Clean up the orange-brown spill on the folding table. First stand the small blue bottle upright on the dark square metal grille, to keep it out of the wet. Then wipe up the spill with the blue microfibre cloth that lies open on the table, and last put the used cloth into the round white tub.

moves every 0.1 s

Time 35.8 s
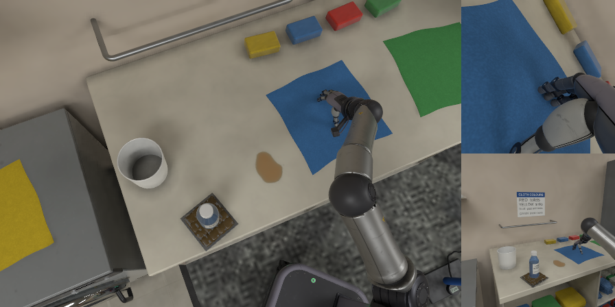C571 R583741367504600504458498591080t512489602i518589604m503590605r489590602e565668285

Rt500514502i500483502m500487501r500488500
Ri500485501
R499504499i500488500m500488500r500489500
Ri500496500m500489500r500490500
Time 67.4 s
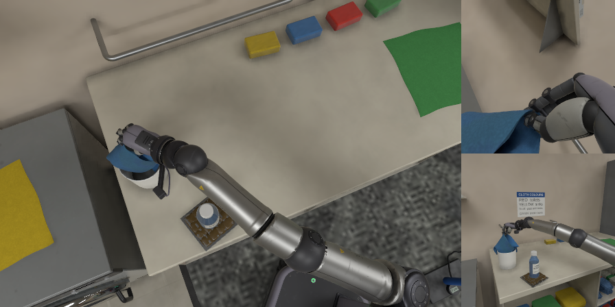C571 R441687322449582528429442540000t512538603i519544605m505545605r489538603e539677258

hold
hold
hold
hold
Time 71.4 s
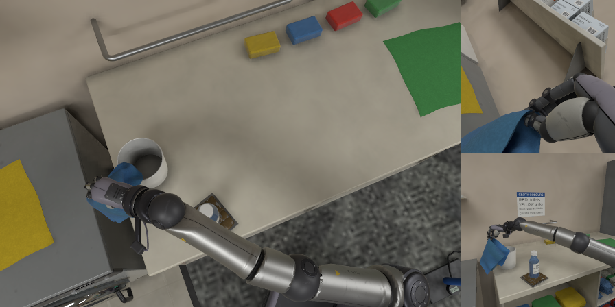C571 R428685290446582520424443531000t512538603i519544605m505545605r489538603e536678245

hold
hold
hold
hold
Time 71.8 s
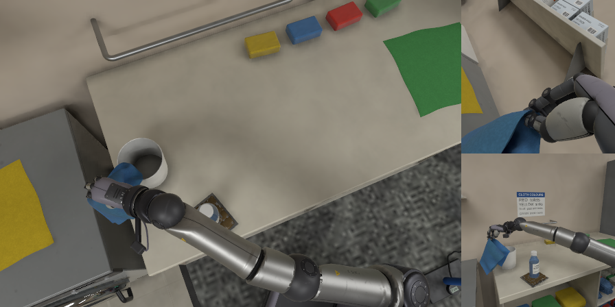C571 R428685290446582520424443531000t512538603i519544605m505545605r489538603e536678245

hold
hold
hold
hold
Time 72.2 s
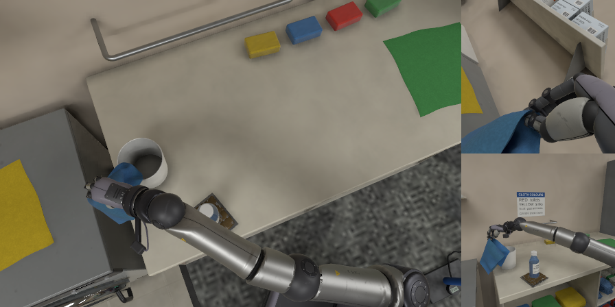C571 R428685290446582520424443531000t512538603i519544605m505545605r489538603e536678245

hold
hold
hold
hold
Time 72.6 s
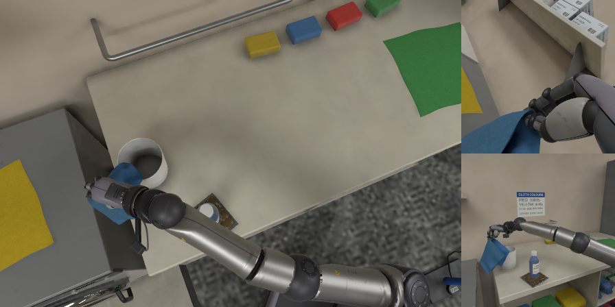C571 R428685290446582520424443531000t512538603i519544605m505545605r489538603e536678245

hold
hold
hold
hold
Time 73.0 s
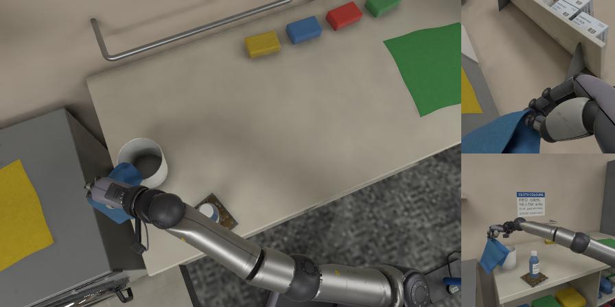C571 R428685290446582520424443531000t512538603i519544605m505545605r489538603e536678245

hold
hold
hold
hold
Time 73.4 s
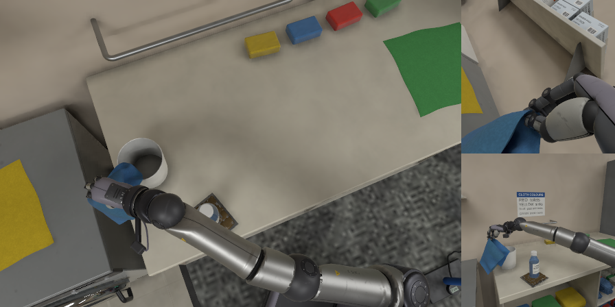C571 R428685290446582520424443531000t512538603i519544605m505545605r489538603e536678245

hold
hold
hold
hold
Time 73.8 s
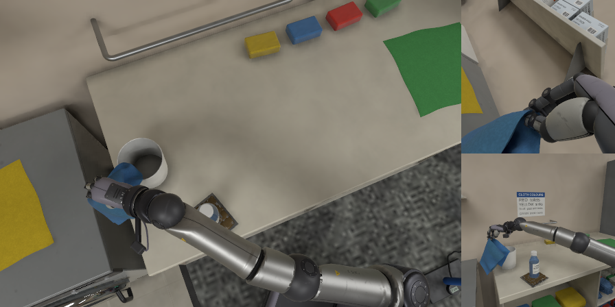C571 R428685290446582520424443531000t512538603i519544605m505545605r489538603e536678245

hold
hold
hold
R504489501501500502500
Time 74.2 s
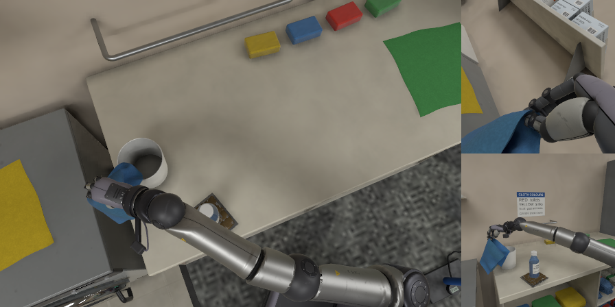C571 R428685290446582520424443531000t512538603i519544605m505545605r489538603e536678245

R507478505501501504500
R511465508502501506500e508483502
R513458511502502507500e510482504
R515456514502503508500
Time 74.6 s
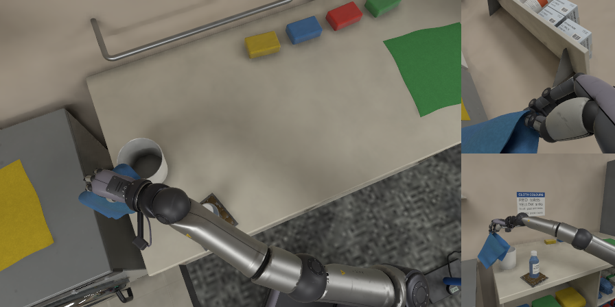C571 R431674293442578522428438530000t512538603i519544605m505545605r489538603e538673245

R516459517502503507500
R517466522502504505500
R518474526502504503500
R519482529501504501500
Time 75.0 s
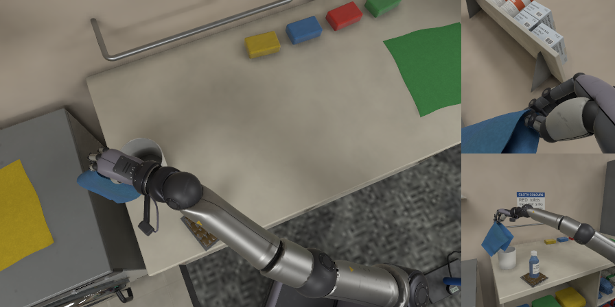C571 R437662301438573527434432532000t512538603i519544605m505544605r489538603e541669248

R519489530500504500500
R519492531500504499500
R519495530500505498500
R517499527500504498500
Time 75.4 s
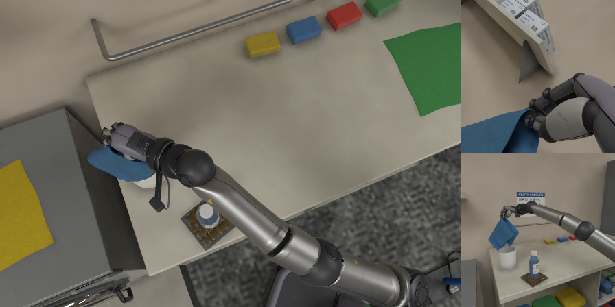C571 R444659312440574530435433536000t512538603i519544605m505544605r489538603e544667253

R514502523500503498500
R510505519500503497500
R507506514499502497500
R504505508
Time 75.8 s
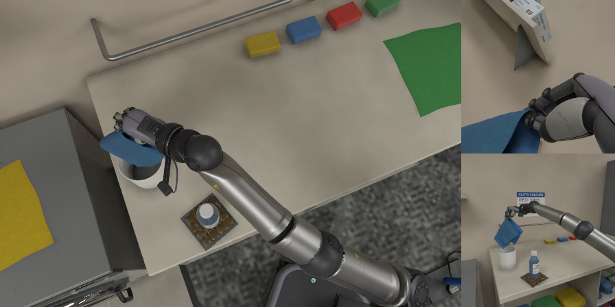C571 R448661320444576532434435538000t512538603i519544605m505544605r489538603e544668257

hold
hold
hold
hold
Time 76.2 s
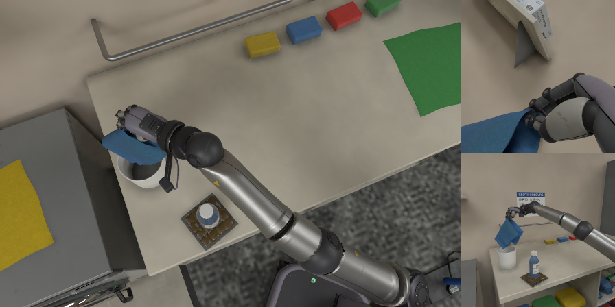C571 R448662321444577531434436539000t512538603i519544605m505544605r489538603e545668257

hold
hold
hold
hold
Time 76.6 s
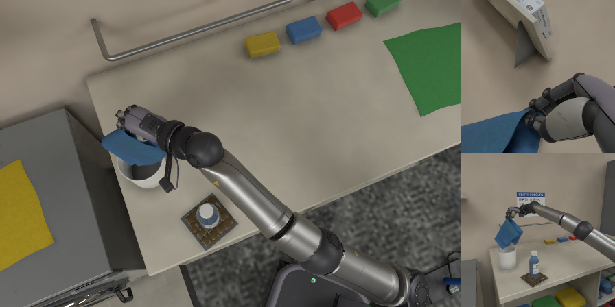C571 R448662321444577531434436539000t512538603i519544605m505544605r489538603e544668257

hold
hold
R501498498
hold
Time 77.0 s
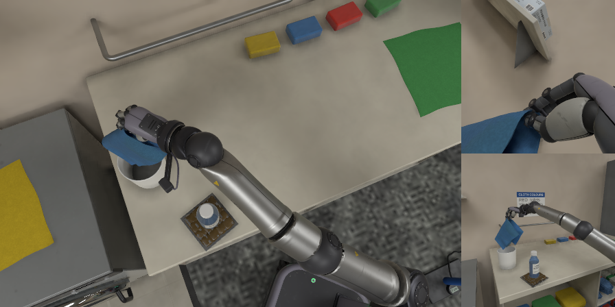C571 R448662321444577531434436539000t512538603i519544605m505544605r489538603e545668257

hold
hold
hold
hold
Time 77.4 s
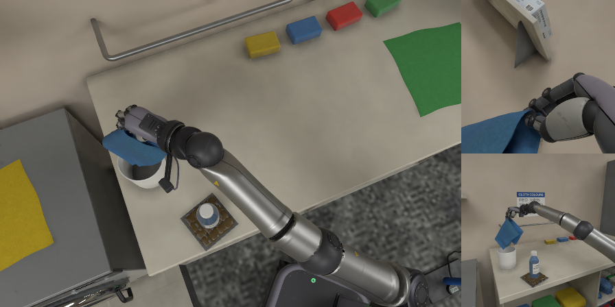C571 R448661321444577531434436539000t512538603i519544605m505544605r489538603e545668257

hold
hold
hold
hold
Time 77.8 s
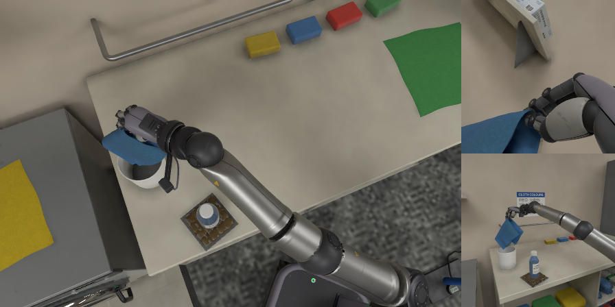C571 R448661321444577531434436539000t512538603i519544605m505544605r489538603e545668257

hold
R497499494501500501500
R493499489501500502500
R490502485501499502500
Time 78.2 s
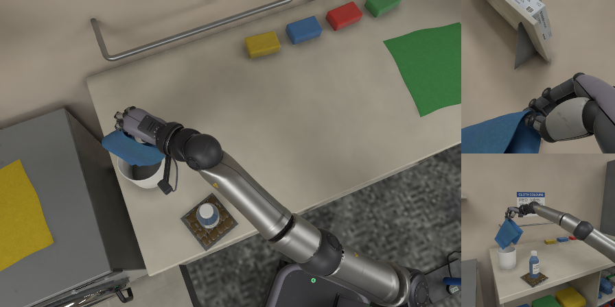C571 R447661320443576532434435538000t512538603i519544605m505544605r489538603e544668256

R490506486500499501500
R492513490499499498500
R494518494498499496500
R493519495
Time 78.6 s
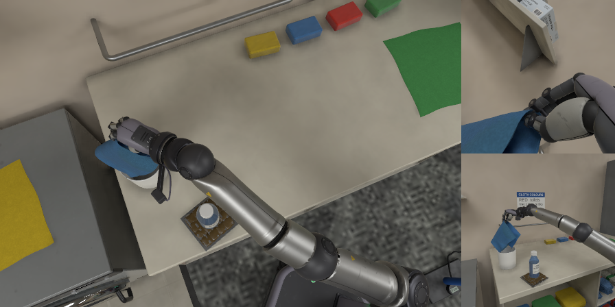C571 R444665316444577531434436538000t512538603i519544605m505544605r489538603e542670255

R491518494499500500500
R490517493500500501500
R491517495
R494517498500499499500
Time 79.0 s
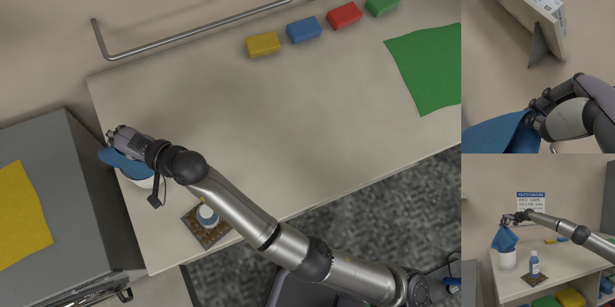C571 R440673315444578529433437539000t512538603i519544605m505544605r489538603e540673254

R497515500499500498500
R499509500
hold
hold
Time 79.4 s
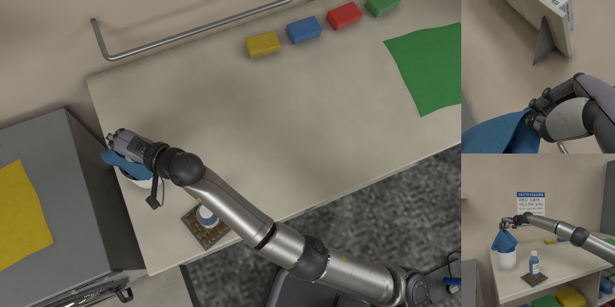C571 R439677315446579529431439539000t512538603i519544605m505545605r489538603e540675254

hold
hold
hold
hold
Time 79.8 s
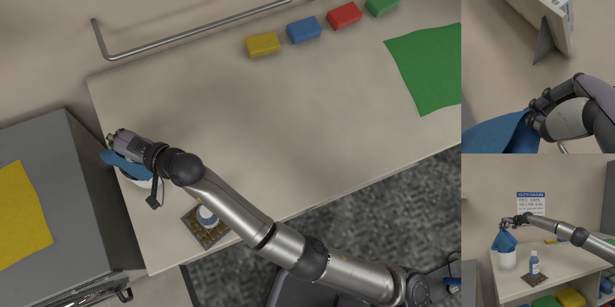C571 R439677315446579529431439539000t512538603i519544605m505545605r489538603e540675254

hold
hold
hold
hold
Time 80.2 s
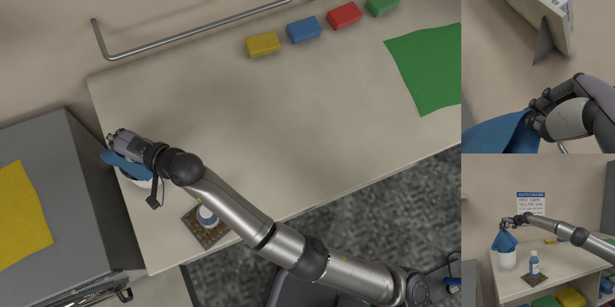C571 R439677315446579529431439539000t512538603i519544605m505545605r489538603e540675254

hold
hold
hold
hold
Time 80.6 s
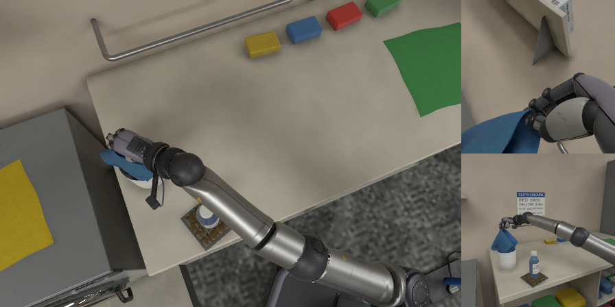C571 R439677315446579529432439539000t512538603i519544605m505545605r489538603e540675254

R501499499
hold
R502499504501500501500
R503498510502501503500
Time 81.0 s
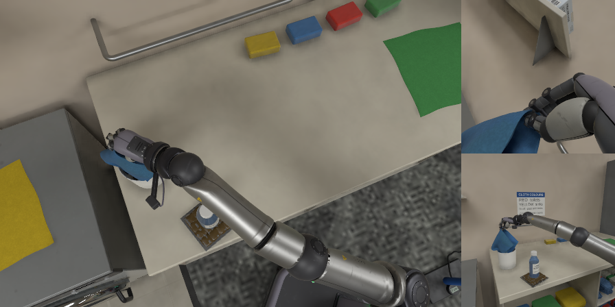C571 R439677316445579529432438539000t512538603i519544605m505545605r489538603e540675255

R504498516503501504500
R505498519503502505500
R505501519503501504500
R506503516502501502500
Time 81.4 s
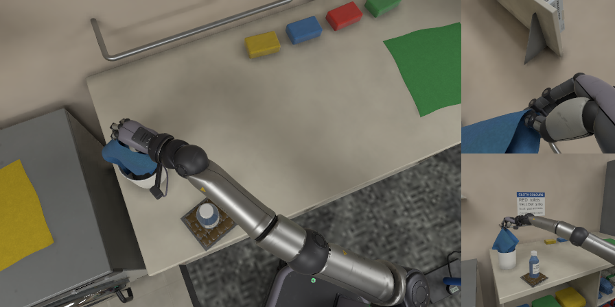C571 R440677322442575532436434538000t512538603i519544605m505544605r489538603e540675258

R506507510500501499500
R506509504499500497500
R504507500499500497500
hold
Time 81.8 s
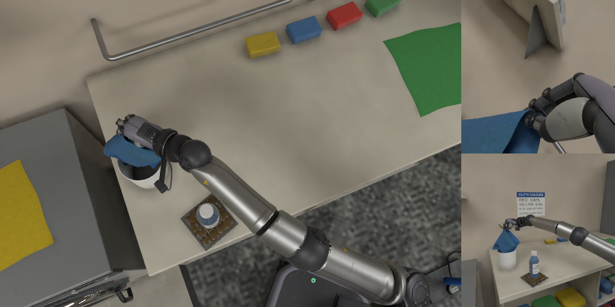C571 R442680325444576532434435538000t512538603i519544605m505544605r489538603e541675259

hold
R501499498
hold
hold
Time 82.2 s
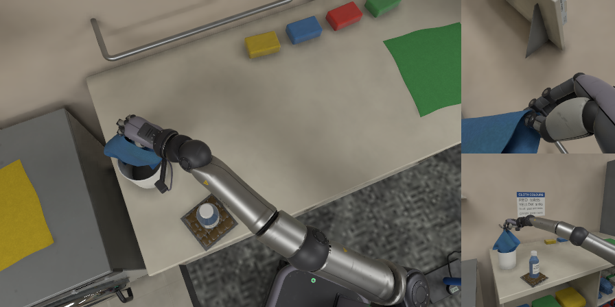C571 R442681325444577532434436539000t512538603i519544605m505544605r489538603e541675259

hold
hold
hold
R505498496498499496500
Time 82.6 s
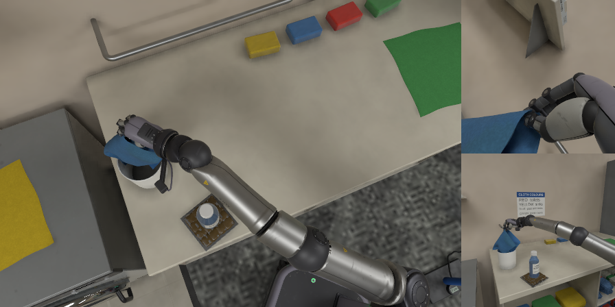C571 R442681325444577532434436539000t512538603i519544605m505544605r489538603e541675259

R510498492496499492500
R516497487494498488500
R519499485493498486500
R518503486493498486500
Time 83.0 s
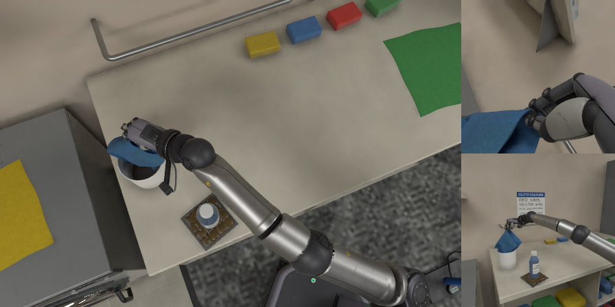C571 R447681322454585526426447541000t512538603i519544605m505545605r489538603e542672256

R512508489494499489500
R502513493497499495500e500499499
R492514498501500502500
R484512501504501507500
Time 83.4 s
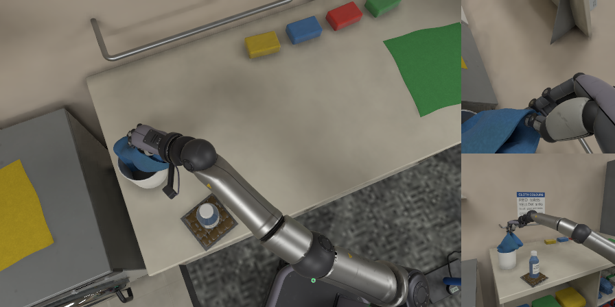C571 R449685319460589521422455542000t512538603i519544605m505545605r489538603e542671256

R479510503505501509500
R480513503504501508500
R485517503
R492520501500500500500
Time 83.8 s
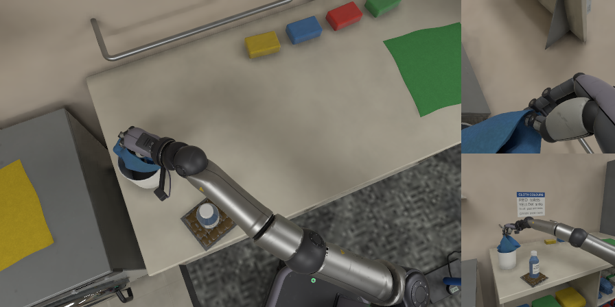C571 R441690321453584526426446541000t512538603i519544605m505545605r489538603e539677258

R497519500499500497500
R499513499
hold
hold
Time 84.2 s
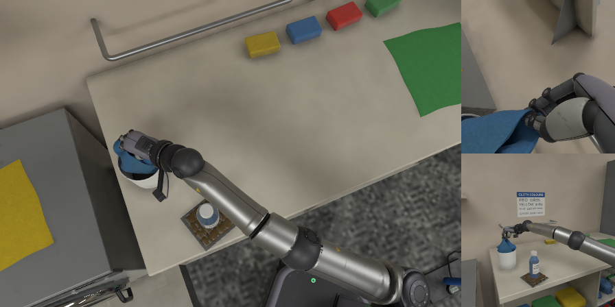C571 R440696321455586525425449542000t512538603i519544605m505545605r489538603e538680259

hold
hold
hold
hold
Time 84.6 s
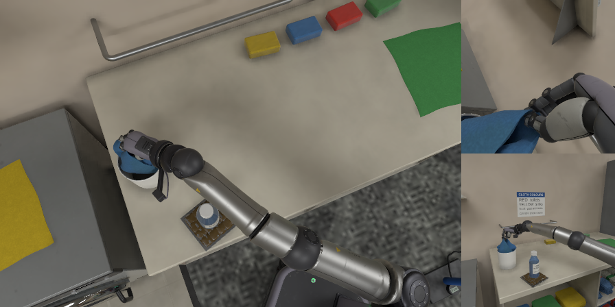C571 R440696321455586525425449542000t512538603i519544605m505545605r489538603e538680259

hold
R504502494498499496500
R507508489496499493500
R509514485494499489500
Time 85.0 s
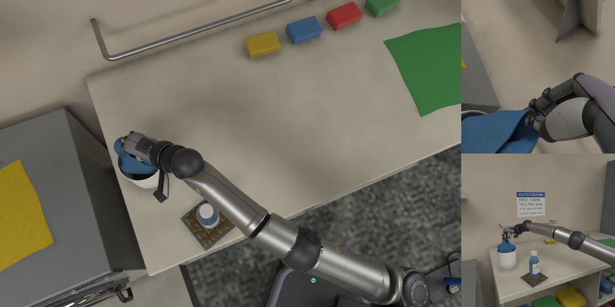C571 R441697320458588523423452542000t512538603i519544605m505545605r489538603e538680258

R509521485494499488500
R503526491496499491500
R497530499
R494530504
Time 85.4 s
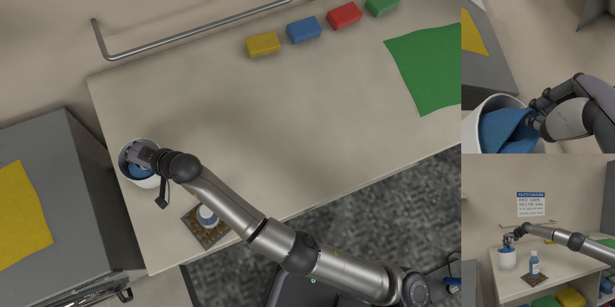C571 R443706316468593517418464544000t512538603i519544605m505545605r489538603e537682258

R493529506499500499500
R495527505
R497526503499500499500
R499523501
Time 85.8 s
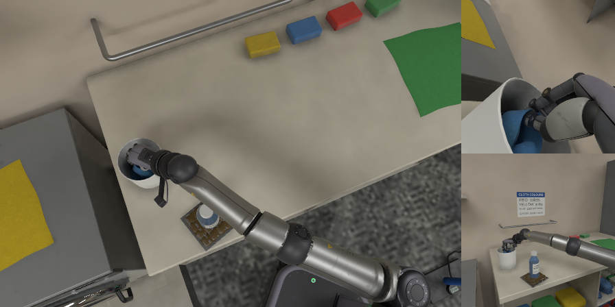C571 R441717319469594516417465544000t512538602i519544605m505545605r489538603e536690262

R500518499
R501512498
hold
R501500499
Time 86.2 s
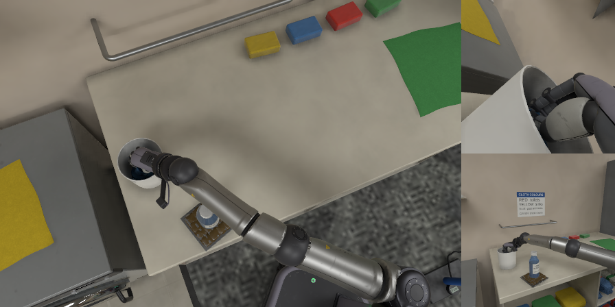C571 R441722319469594516417466544000t512538602i519544605m505545605r489538603e536691261

hold
hold
R500498499t507533478i497477487
R501497499t505522487i498485492m499493495r500505500
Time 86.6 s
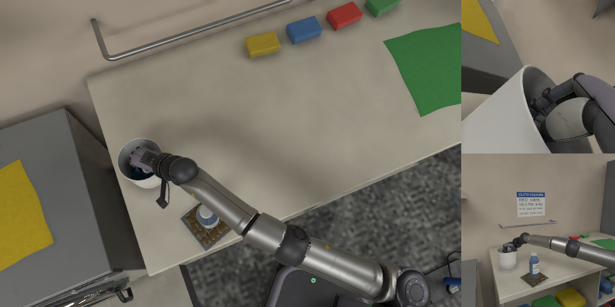C571 R441722319469594516417466544000t512538603i519544605m505545605r489538603e536691261

R501496499t502500498i499502498m499505499r499512501
R501495499t501483502i500513500m499513500r500519500
R500494498t502479502i500515500m500514500r500513500
R501492499t502480502i500513500r501508499
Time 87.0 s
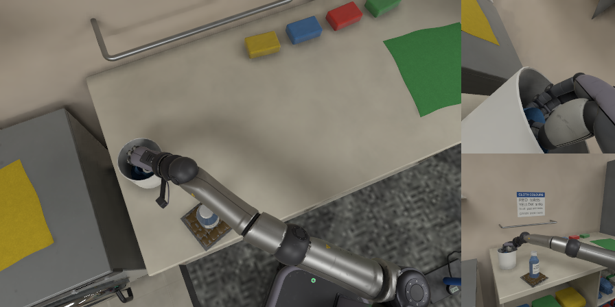C571 R441721319469594516417466544016t512526604i518555605m503556605r489555603e536691262

R501483498501500502500t500492501i500505500m500504500r501505499
R502473498503500505500
R502462497504500507500t500501500
R502456498504501508500t500501500
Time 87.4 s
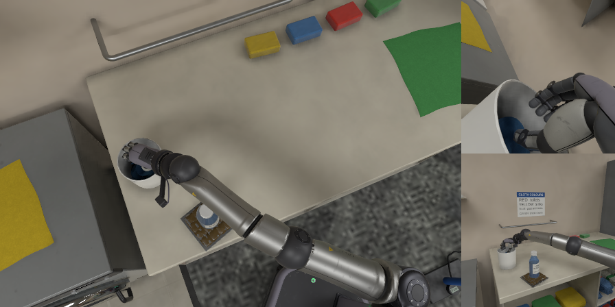C571 R441713319465592518419460543029t513518604i518560605m503560605r490560602e536686259

R501458499503501507500
R501466499503501505500
R501479499
hold
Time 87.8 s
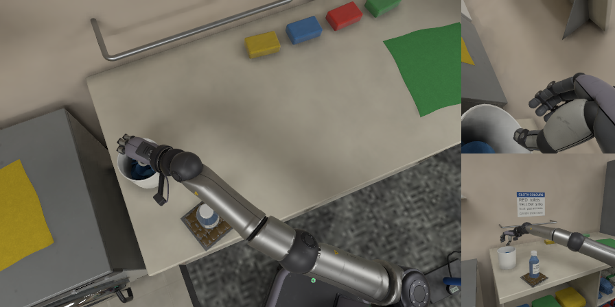C571 R441701319459589522422454542029t513519604i518560605m503560605r490560602e537681258

R500496498
hold
hold
R509493501t500495500i500504500m500505500r500505500e505486496
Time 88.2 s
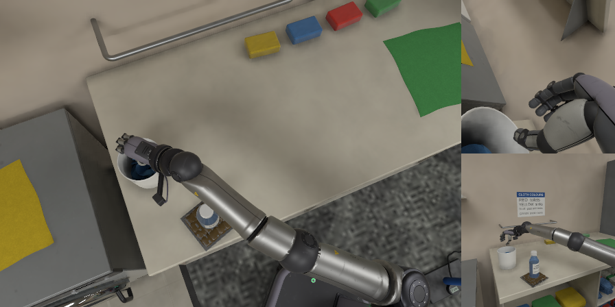C571 R441700319459589522422454542029t513519604i518560605m503560605r490560602e537681258

R518486503t500487500i500513500m500513500r500513500e509475491
R529476505t500479500i500520500m500520500r500519500e514464487
R538471506t500476499i500521500m500524500r500525500e518461486
R542467508
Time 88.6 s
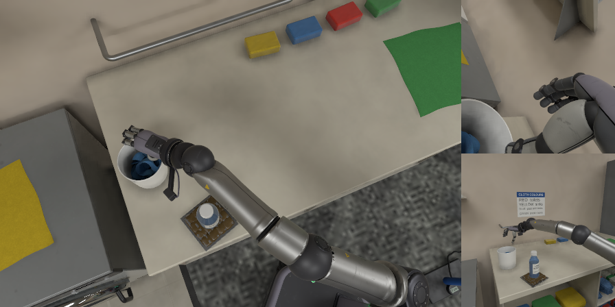C571 R449693321459588522422453542069t513499605i518580606m503580606r490580603e542670254

R542468509i500508499
R534473507t500497499i500504499
R525480505500500500500m500501500
R514489502
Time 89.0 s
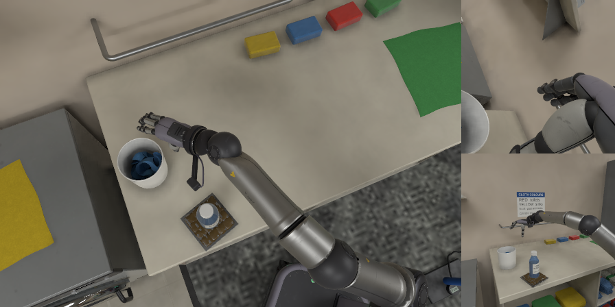C571 R461684324459588522422453542080t513490603i518589604m503589605r490590602e549660251

hold
hold
hold
hold
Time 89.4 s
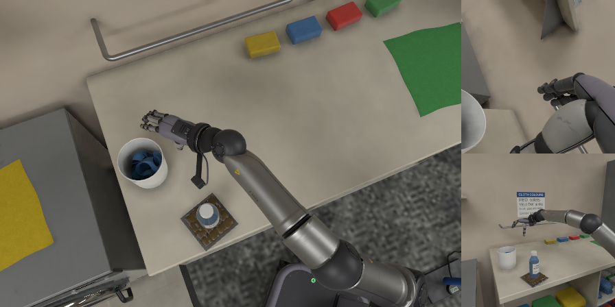C571 R463682324459588522422453542080t513490603i518589604m503589605r490590602e550659251

hold
hold
hold
hold
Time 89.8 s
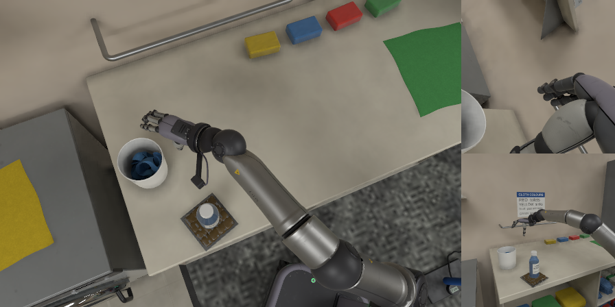C571 R463682324459588522422453542080t513490603i518589604m503589605r490590602e549659251

hold
hold
hold
hold
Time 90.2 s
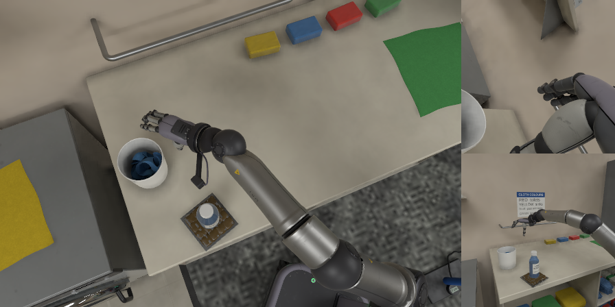C571 R463682324459588522422453542080t513490603i518589604m503589605r490590602e549659251

done
